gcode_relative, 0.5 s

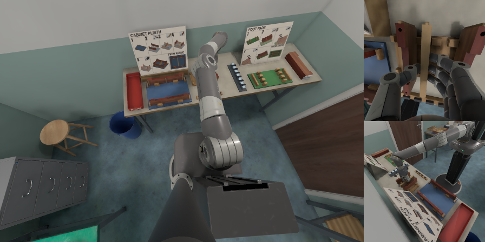R 786 -95 82, -2 19 -98, 14 -97 -19, 12, tips 0 -18 175, 30 17 178, 0 17 178, -30 17 178. Base. Camera -2 153 905, 37 -2 -93, -6 -100 0

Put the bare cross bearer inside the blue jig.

G91 G1 X0.1 Y0.6 Z60.5 A0.0 B0.0 C0.0 S0.1
M100 (middle) 0.0 0.0 -1.1
